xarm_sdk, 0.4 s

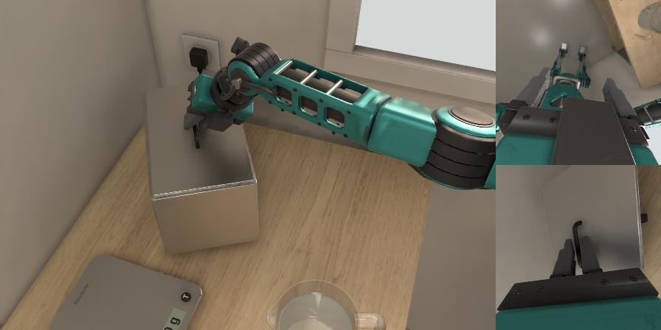R 531 -735 210, 33 -50 -80, -85 22 -48, 16. L 345 -32 444, 0 0 -100, 0 -100 0, 94. Camera 708 -78 866, -25 -61 -76, -91 42 -3
right.set_servo_cartesian([531.0, -734.6, 209.6, -148.9, -20.9, -116.4])
right.set_gripper_position(145)
left.set_servo_cartesian([345.4, -32.0, 443.9, 180.0, 0.0, 0.1])
left.set_gripper_position(850)

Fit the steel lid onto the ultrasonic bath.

right.set_servo_cartesian([528.0, -729.8, 217.0, -148.9, -20.8, -116.4])
left.set_servo_cartesian([345.5, -32.3, 443.8, 180.0, 0.0, 0.1])
